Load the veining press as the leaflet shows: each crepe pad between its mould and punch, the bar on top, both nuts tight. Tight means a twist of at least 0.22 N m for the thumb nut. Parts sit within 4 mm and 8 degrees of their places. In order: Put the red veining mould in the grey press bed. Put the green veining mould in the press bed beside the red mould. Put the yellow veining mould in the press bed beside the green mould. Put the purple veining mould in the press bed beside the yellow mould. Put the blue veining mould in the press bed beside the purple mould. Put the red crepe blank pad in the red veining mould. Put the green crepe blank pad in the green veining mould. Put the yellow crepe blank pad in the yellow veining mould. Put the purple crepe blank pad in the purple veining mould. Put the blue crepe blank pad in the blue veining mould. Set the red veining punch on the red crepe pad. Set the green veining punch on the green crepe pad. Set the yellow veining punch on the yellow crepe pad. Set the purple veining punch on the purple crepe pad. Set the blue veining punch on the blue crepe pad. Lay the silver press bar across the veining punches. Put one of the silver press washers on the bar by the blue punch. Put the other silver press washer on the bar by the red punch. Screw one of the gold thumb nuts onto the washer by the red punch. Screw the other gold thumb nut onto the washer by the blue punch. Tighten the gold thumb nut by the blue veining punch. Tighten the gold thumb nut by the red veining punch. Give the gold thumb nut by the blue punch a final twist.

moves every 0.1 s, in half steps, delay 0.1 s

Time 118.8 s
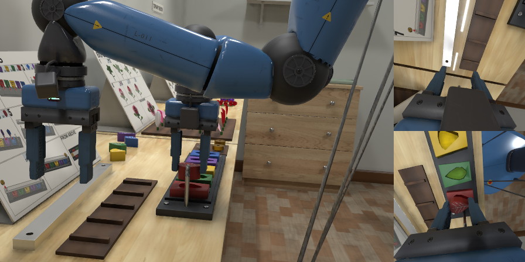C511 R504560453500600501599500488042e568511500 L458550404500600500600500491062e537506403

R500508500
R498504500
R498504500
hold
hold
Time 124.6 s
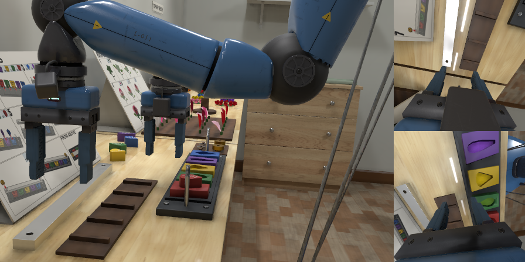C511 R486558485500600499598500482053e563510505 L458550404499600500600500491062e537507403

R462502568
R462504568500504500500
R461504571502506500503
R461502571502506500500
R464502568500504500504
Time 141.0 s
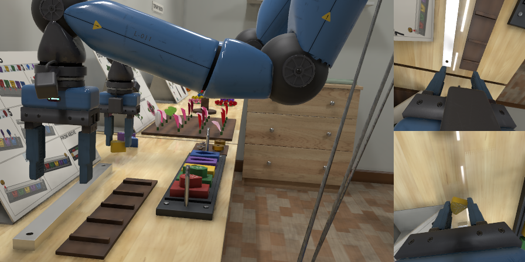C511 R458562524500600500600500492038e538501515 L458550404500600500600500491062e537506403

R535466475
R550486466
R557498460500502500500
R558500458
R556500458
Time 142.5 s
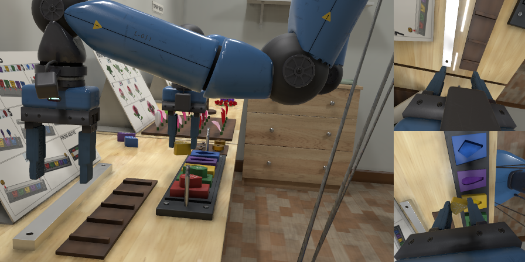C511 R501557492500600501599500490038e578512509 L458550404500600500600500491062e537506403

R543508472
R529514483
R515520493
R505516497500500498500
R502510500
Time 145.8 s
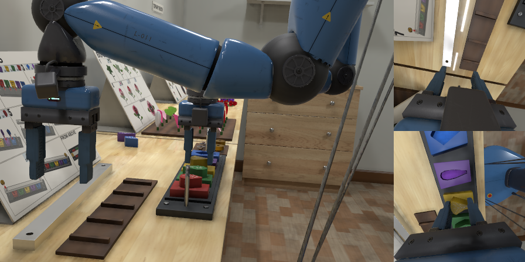C511 R508564487500600500599500489038e584512511 L458550404500600500600500491062e537506403

R500502500
hold
hold
R502500500500500500514
R502500500500500500508
hold
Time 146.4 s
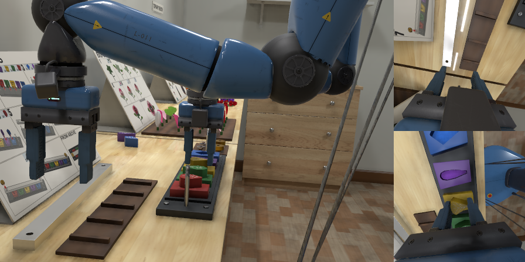C511 R508564487500600500599500489042e584512511 L458550404500600500600500491062e537506403

hold
hold
hold
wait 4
R500492500
R499482504
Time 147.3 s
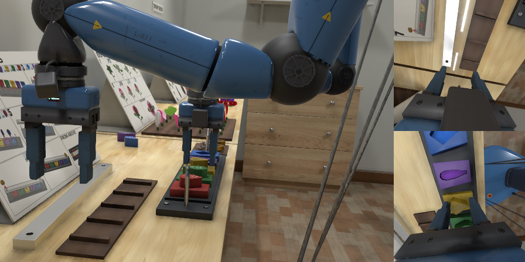C511 R508564487500600500599500489046e584512511 L458550404500600500600500491062e537507403

R491472514
R482470529
R470480550500498500500
R460490567500496500503
R454494570502494500500
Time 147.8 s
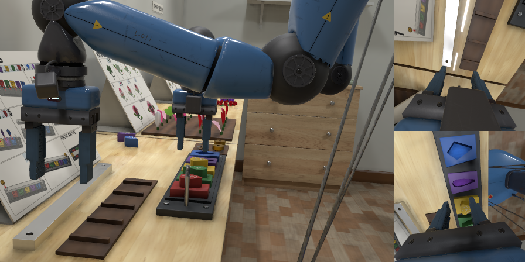C511 R502558497500600499600500491046e580512509 L458550404499600500600500491062e537507403

R454498568502494500505
R456500569500494502500
R459500571500494502500
R459498571502494500500
R457498571502494500505
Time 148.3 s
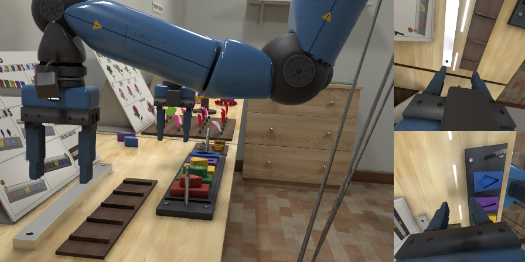C511 R490557517500600499600500497051e568511511 L458550404499600500600501491062e537507403

R459500571502494502500
R461502571502494502500
R459500571500494500500
R457498571500494500505
R458496569502494500500
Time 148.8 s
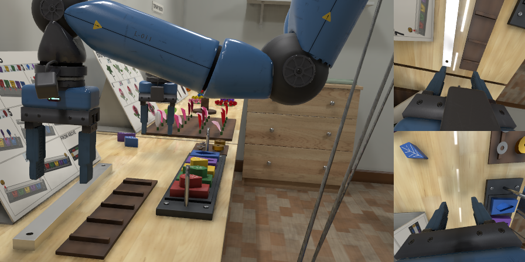C511 R478558537500600499600500502061e555508517 L458550404499600500600501491062e537507403

R460496569502494502500
R460498569500494502500
R461502571500496500500
R460502575500496500500
R460500575500494502504
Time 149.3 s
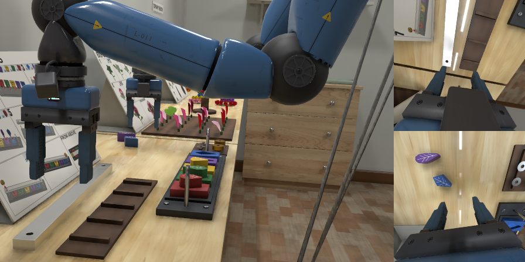C511 R467558557501600499600499508061e540501527 L458550404499600500600501491062e537507403

R457498573
R459500571
R463506564502500500500
R469514552502500500497
R474516539
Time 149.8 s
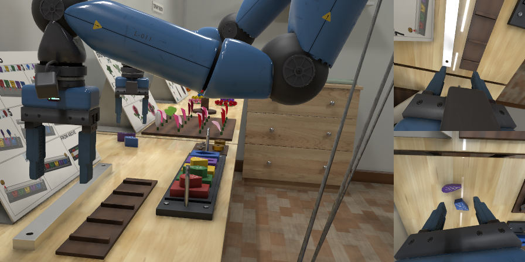C511 R456560577501600500600499510065e526487539 L458550404499600500600500491062e537507403

R482512527
R488508517
R494504508
R498502502
R500500500
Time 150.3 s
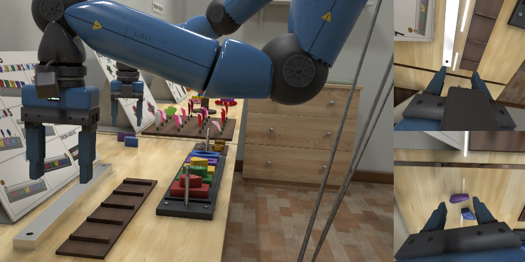C511 R454562580500600500600500509062e520480543 L458550404500600500600500491062e537507403

hold
hold
R500504500 L500504500
R500518500e500518500 L500518500e498516500
R500532500e502538500 L502532500e498534500
R500538500e502546500 L500538500e498542500
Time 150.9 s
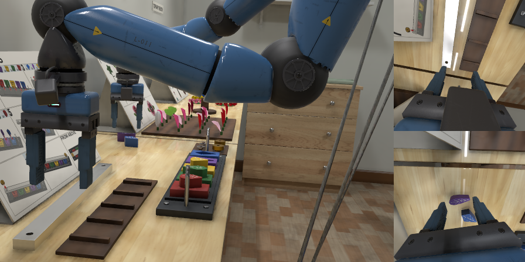C511 R454566580500600500600500509062e520484543 L458554404500600500600500491062e537510403

R498532500e500536500 L500532500e498534500
R500518500e500520500 L500518500e498520500
hold
hold
hold
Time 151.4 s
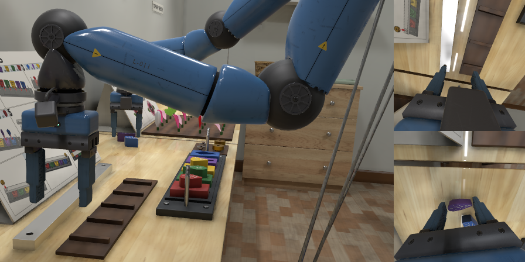C511 R453571580500600500600500509062e520489543 L458559404500600500600500491062e537515403

hold
R500500500500500500496
hold
hold
hold
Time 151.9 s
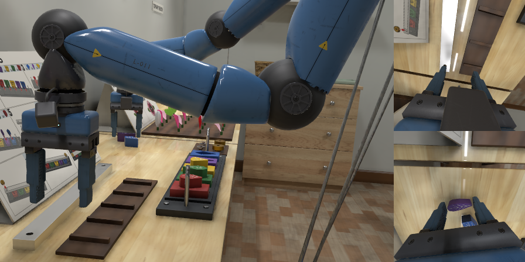C511 R453571580500600500600500509058e521489543 L458559404500600500600500491062e537515403

R500500500500500500496
hold
R500500500500500500496
hold
hold
hold
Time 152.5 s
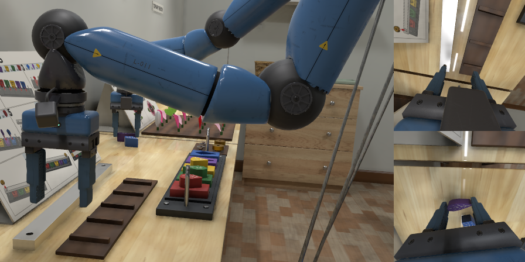C511 R453571580500600500600500509054e520489543 L458559404500600500600500491062e537515403

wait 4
R500498500 L500498500
R500488500e500488500 L500488500e498488500
R500472500e500472500 L500472500e498470500
R500460500e500462500 L502462500e500460500
R502462498e500462500 L502462500e500460500
R502474498e500472500 L502474500e500472500
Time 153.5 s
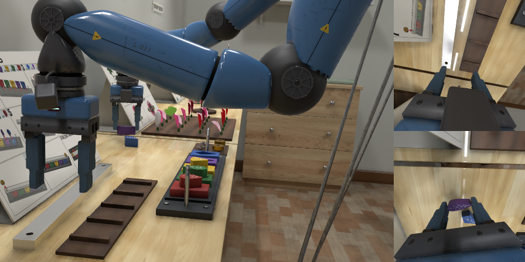C511 R453563580500600500600500509054e520482543 L458551404500600500600500491062e537508403

R500490500e500488500 L500490500
hold
hold
R500498500
hold
